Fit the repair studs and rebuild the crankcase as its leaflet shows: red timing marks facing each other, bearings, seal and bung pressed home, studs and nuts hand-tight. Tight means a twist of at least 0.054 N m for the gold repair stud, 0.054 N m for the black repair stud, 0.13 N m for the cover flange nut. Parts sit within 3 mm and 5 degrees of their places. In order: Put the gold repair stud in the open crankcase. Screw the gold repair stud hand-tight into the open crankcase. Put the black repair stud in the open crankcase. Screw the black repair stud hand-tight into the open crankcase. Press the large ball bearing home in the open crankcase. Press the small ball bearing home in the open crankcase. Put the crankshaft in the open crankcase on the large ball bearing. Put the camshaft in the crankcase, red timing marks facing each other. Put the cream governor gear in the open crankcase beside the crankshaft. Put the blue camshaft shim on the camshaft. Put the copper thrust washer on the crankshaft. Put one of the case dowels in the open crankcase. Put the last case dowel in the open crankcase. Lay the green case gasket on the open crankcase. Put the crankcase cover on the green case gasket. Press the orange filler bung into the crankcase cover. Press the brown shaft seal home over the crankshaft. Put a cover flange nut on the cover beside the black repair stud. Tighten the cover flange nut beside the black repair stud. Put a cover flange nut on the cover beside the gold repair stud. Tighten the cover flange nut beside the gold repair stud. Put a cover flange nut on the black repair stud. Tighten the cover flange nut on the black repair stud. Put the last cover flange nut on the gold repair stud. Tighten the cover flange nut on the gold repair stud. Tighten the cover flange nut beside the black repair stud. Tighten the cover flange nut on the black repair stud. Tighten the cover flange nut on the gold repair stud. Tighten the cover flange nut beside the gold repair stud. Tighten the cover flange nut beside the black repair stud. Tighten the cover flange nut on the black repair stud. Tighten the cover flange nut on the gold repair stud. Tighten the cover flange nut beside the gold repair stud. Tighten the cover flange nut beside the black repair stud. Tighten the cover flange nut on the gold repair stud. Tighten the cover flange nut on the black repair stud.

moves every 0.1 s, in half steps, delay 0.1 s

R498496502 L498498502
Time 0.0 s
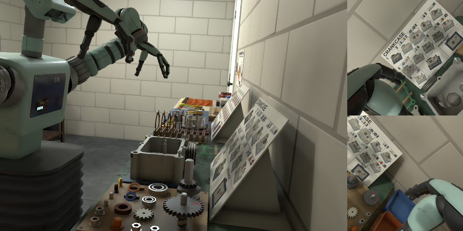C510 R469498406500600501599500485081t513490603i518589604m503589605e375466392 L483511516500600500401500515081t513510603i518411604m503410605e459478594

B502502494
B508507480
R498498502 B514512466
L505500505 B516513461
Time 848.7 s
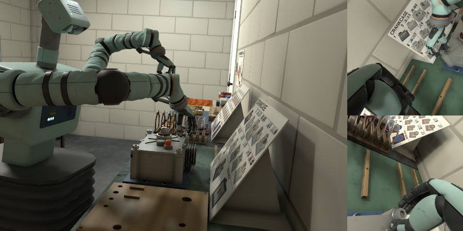C510 R515563524499600500572501570022t513522605i518557605m503557605e463516442 L494522573500600500411500545000t518463567i514460605m505463562e415489627

R496498498502458500500
hold
R496498500
hold
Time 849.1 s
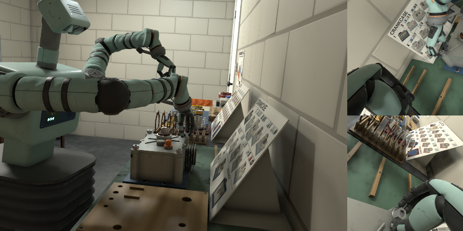C510 R515563524499600501553500585022t513522605i518557605m503556605e464522442 L494522573500600500411500545000t518463567i514460605m505463562e415489627

hold
hold
Rt500505500i500495500m500495500
R498498500500510500500
R498498500498548500500t500505500i500495500m500495500
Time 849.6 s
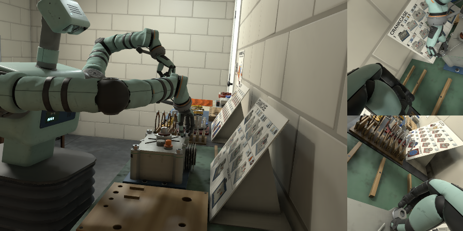C510 R515563524499600501554500584018t513524605i518555605m503554605e464522442 L494522573500600500411500545000t518463567i514460605m505463562e415489627

R498498500498586500500t500505500i500494500m500494500
R498498500500602498500t500505500
R498498500500600498500t501509497i499494498m500496498
R500498498500564498500t502525490i499484494m501491496
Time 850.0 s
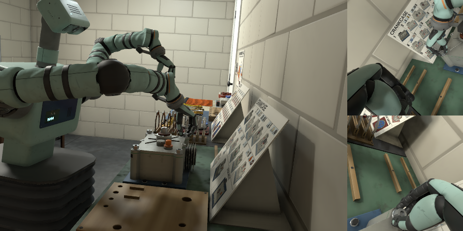C510 R515563524499600500593501536009t513528605i518549606m503550606e463511446 L494522573500600500411500545000t518463567i514460605m505463562e415489627

R500498496500522498500t504534481i498477488m501486493
Rt504532483i498480490
Rt503527485i498485492
Rt504508496i499496498m502491496
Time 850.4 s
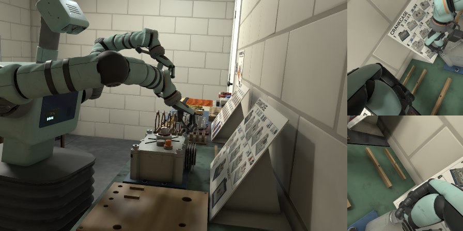C510 R515561525500600501598500518000t512554593i517533598m503542601e462506452 L494522573500600500411500545000t518463567i514460605m505463562e415489627

Rt500474513i501515507m500508506
Rt500468515i502519508m499515508
R498502502t499466512i501524507m500521507
R498508502i500519504m501517504
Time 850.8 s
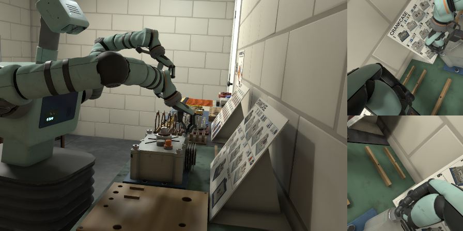C510 R515561523500600501598500517000t512539602i519543603m503545603e462506451 L494522572500600500411500545000t518463567i514460605m505463562e415489627

Rt501486502i499513502
R500504500i499505501m500504501
Ri499500500m500499500
hold
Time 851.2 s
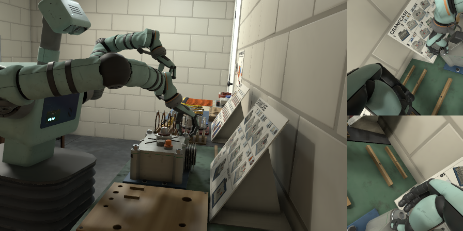C510 R516563524499600500598500518024t513522604i518558606m504558606e462507452 L495522573500600500411500545000t518463567i514460605m505463562e415489627

hold
hold
R498498498
hold
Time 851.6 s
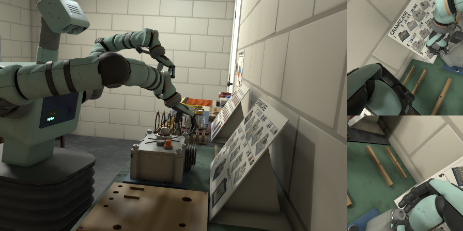C510 R515562524500600500598500518023t513522604i517557606m504557605e462506452 L494522573500600500411500545000t518463567i514460605m505463562e415489627

hold
hold
R496496498500462500500
R496498498500422500500
